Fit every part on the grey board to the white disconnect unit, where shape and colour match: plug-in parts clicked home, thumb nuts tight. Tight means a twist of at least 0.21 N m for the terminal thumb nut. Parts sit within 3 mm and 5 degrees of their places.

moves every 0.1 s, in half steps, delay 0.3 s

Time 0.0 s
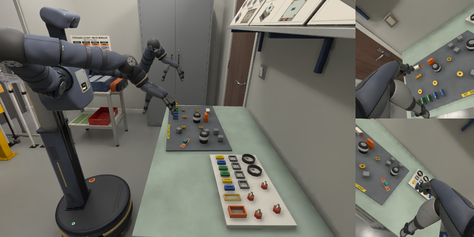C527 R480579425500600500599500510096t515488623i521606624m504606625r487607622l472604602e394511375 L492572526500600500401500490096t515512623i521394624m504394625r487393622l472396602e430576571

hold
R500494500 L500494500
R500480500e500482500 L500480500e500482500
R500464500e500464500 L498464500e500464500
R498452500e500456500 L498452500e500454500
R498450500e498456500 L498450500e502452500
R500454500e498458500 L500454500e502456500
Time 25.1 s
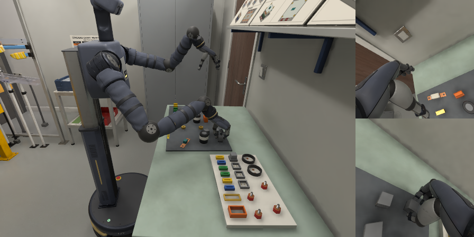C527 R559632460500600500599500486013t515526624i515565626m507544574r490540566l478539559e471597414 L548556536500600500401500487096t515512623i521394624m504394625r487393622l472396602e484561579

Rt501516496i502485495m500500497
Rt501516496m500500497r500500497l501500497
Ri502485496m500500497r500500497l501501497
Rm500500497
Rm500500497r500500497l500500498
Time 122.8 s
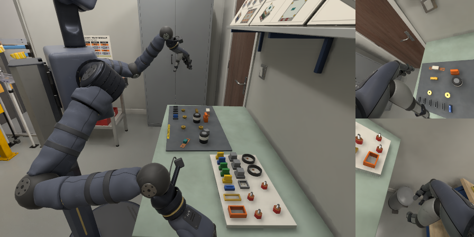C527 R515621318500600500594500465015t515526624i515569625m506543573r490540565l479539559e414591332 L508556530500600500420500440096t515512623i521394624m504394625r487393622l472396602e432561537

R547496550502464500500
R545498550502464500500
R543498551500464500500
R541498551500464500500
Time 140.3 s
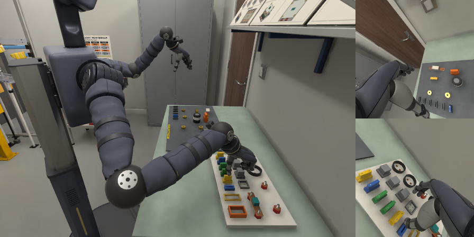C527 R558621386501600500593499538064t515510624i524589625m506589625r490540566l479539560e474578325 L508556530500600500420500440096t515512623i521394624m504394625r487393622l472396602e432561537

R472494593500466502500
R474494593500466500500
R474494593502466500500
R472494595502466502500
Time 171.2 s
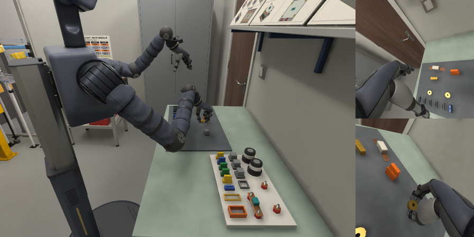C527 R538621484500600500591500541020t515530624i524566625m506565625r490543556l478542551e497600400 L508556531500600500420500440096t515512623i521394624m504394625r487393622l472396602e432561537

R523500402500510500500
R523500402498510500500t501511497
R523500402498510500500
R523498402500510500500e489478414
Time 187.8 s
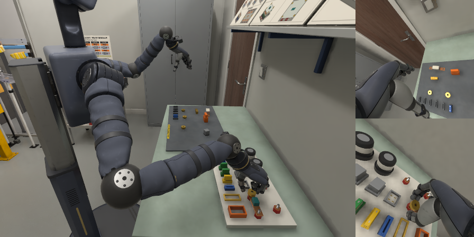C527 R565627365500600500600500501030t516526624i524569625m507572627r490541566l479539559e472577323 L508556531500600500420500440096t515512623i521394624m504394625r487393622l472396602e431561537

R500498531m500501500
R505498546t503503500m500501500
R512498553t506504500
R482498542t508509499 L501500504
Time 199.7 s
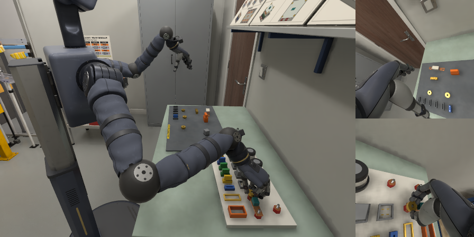C527 R567627364500600500588500452016t508530623i524561625m505561625r490542557l478541551e480577327 L508556530500600500420500440096t515512623i521394624m504394625r487393622l472396602e432561537

R493460528500504500500t500496500i500504500m500504500
R485460558500500500500t504490500i500511500m500510499r500500503l500499504
R478472586498494500500t505492501i500509501m501509500r500499504l500499503
R475486599500488500500t506495500r500501505l500500504
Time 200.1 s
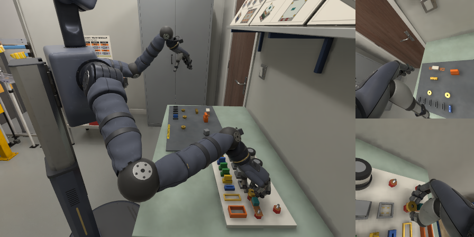C527 R567626365500600500590500456021t507528623i524564625m505565625r490541557l478541551e480575326 L508556530500600500420500440096t515512623i521394624m504394625r487393622l472396602e432561537

R475496601500486500500t504499500r500499505l500500503
R475500601500484502500r500499504l500500503
R473500601502482502500r500499503
R471502602502482500500t501500501r500500502l500500502
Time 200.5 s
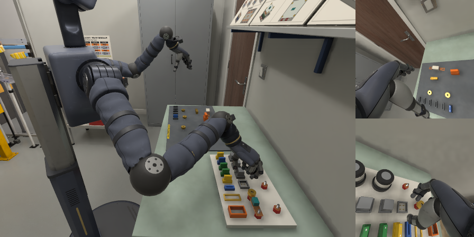C527 R563619382500600500591500459039t512519624i524574626m506574625r490541560l478540554e486575330 L508556531500600500420500440096t515512623i521394624m504394625r487393622l472396602e432561537

R471502600500484500500r500500502
R469502600500484500500l501499502
R466502598500482500500e521532563
R462502597500482500500e519528564
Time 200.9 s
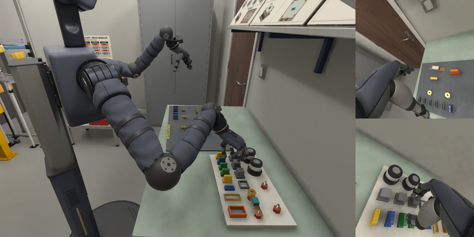C527 R557619404500600500596500471040t514519624i524574626m506574625r490540565l478540558e492584342 L508556530500600500420500440096t515512623i521394624m504394625r487393622l472396602e432561537

R460502596502484500500e513528567
R457502594502484502500
R453502593500484502500
R451502593500484500500
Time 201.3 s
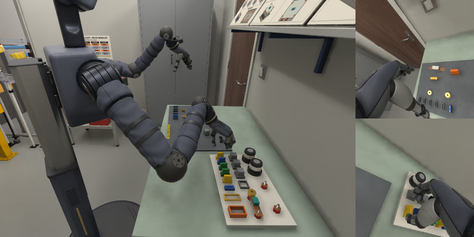C527 R549620426500600499599500484040t515519625i524574626m506574625r490540566l479539560e497591356 L508556530500600500420500440096t515512623i521394624m504394625r487393622l472396602e432561537

R449502592500482500500
R446502590500482500500
R446502588502484500500e499512569
R444502587502484500500e497508568
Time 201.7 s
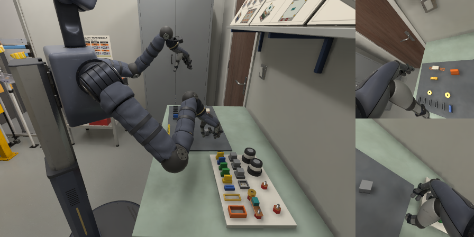C527 R539620447500600500600500496040t515519625i524574626m506574625r490540566l479539560e498597372 L508556530500600500420500440096t515512623i521394624m504394625r487393622l472396602e432561537

R441502585500484500500
R441502585500484500500
R441506585500484500500
R445514580500484500500
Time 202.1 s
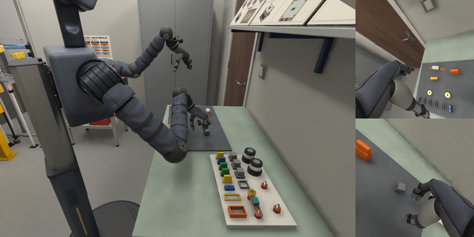C527 R526621469500600500599500510040t515519625i524574626m506574625r490540566l479539560e497601392 L508556530500600500420500440096t515512623i521394624m504394625r487393622l472396602e432561537

R449522573502486502500e482504553
R463532552502490502500
R479536529500494500500
R492524510
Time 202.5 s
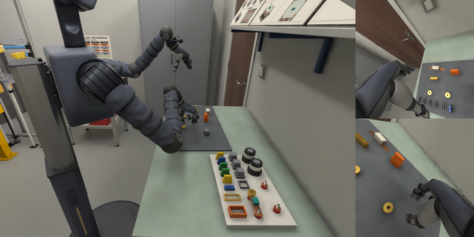C527 R515623485500600499598500521040t515519625i524574626m506574625r490540566l479539560e494602404 L508556531500600500420500440096t515512623i521394624m504394625r487393622l472396602e432561537

hold
hold
R500500500
hold
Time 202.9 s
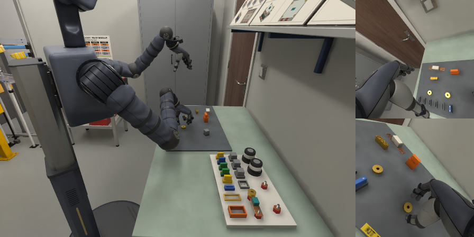C527 R509629493500600499597500526040t515519625i524574626m506574625r490540566l479539560e491603409 L508556531500600500420500440096t515512623i521394624m504394625r487393622l472396602e432561537

R500504500500508500500
R500506500500518500500
R500510500500526500500
R500514500500530500500
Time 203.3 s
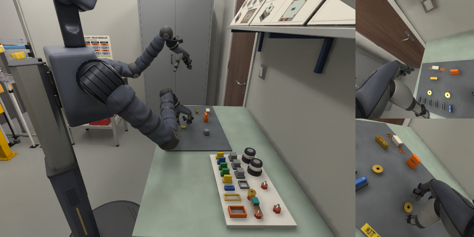C527 R509629493500600500597500524040t515519625i524574626m506574625r490540566l479539560e490603409 L508556530500600500420500440096t515512623i521394624m504394625r487393622l472396602e432561537

R500522500500524500500
R500526500500512498500
R500518500500504498500
hold
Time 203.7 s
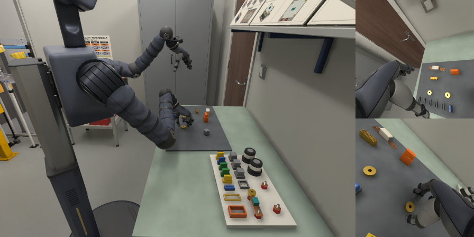C527 R509632493500600500600500506040t515519625i524574626m506574625r490540566l479539560e487605413 L508556531500600500420500440096t515512623i521394624m504394625r487393622l472396602e432561537

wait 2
Rt500506500i500494500m500495500
hold
Rt500506500i500494500m500495500
Rt500505500i500494500m500495500
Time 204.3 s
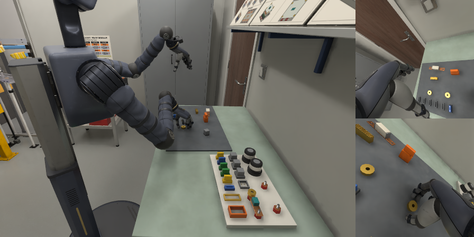C527 R509635493500600500600500503040t515519625i524574626m506574625r490540566l479539560e485606414 L508556530500600500420500440096t515512623i521394624m504394625r487393622l472396602e432561537

Rt500505500i500494500m500495500
Rt500505500i500494500m500495500
Rt500501499i499498499m500495500
Rt500502499i499497499m501500500
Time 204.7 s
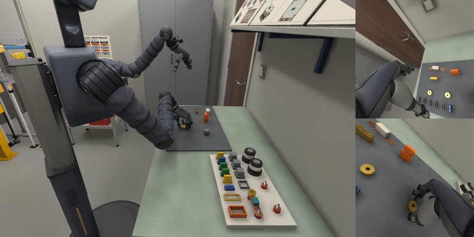C527 R509635493500600500600500503026t515526625i524566626m506568625r490540566l479539560e485606414 L508556530500600500420500440096t515512623i521394624m504394625r487393622l472396602e432561537

Rt501508498i499495499m500499499r500500499l500500499
Rt501513497i499494498m500498498r500500497l500500497
Rt501514497i499493498m500495498
Rm500495498r500500497l501500497
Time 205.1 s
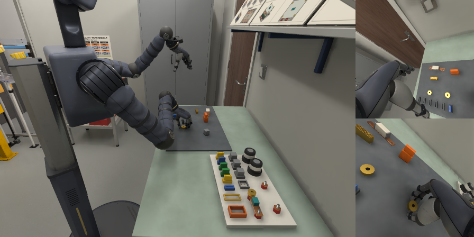C527 R509635493500600500600500503022t515526625i524563626m506564626r490540566l479539560e485606414 L508556530500600500420500440096t515512623i521394624m504394625r487393622l472396602e432561537

Ri499493498r500500497l501501498
Rt502512497r500500497l501501498
Rr500500497l500500498
hold
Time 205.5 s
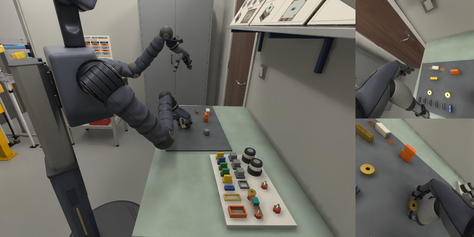C527 R509635493500600500600500503020t514529624i524563626m507565625r490540563l479539557e485606413 L508556530500600500420500440096t515512623i521394624m504394625r487393622l472396602e432561537

Rr500500497l500500498
R500488500
R500468500
R500456500r499501499l500501498
R498456500e514486511
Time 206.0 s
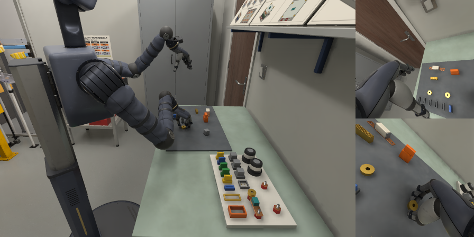C527 R509635493500600500600500503020t514529624i524563626m506565625r491540559l479540554e485606414 L508556530500600500420500440096t515512623i521394624m504394625r487393622l472396602e432561537

R498466500
R500484500t503512497r500501499l500501499
hold
hold
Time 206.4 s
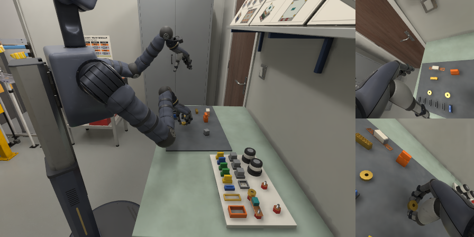C527 R509626493501600500600499503020t514529624i524563626m506565625r490540557l478541551e488603416 L508556530500600500420500440096t515512623i521394624m504394625r487393622l472396602e432561537

Rt502512497r500502499
Re476514505
Re453526509
Re443530511
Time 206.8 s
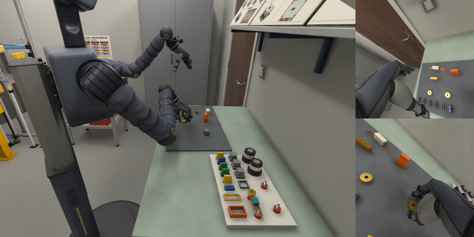C527 R509625493500600500600500503020t515529624i524563626m506564625r490541556l478542551e488603416 L508556530500600500420500440096t515512623i521394624m504394625r487393622l472396602e432561537

Re442526514
Re455518511
hold
hold
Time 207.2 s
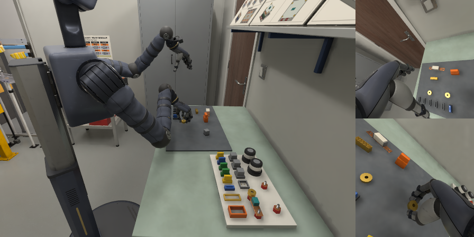C527 R509625493500600500600500503020t516529624i524563626m506565625r490543556l478542550e480607418 L508556530500600500420500440096t515512623i521394624m504394625r487393622l472396602e432561537

hold
R518498478
R536494454
R550492433
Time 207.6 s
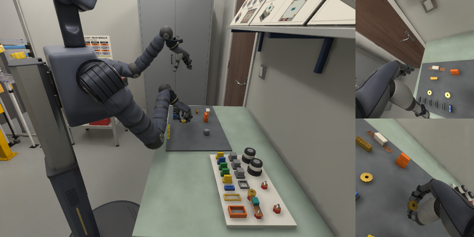C527 R509625493500600500600500503020t516529624i524563626m506565625r490543556l478542550e474609419 L508556530500600500420500440096t515512623i521394624m504394625r487393622l472396602e432561537

R560490421
R565490414500502502500
R564490412t500512497m499495498
R562490412e528496425
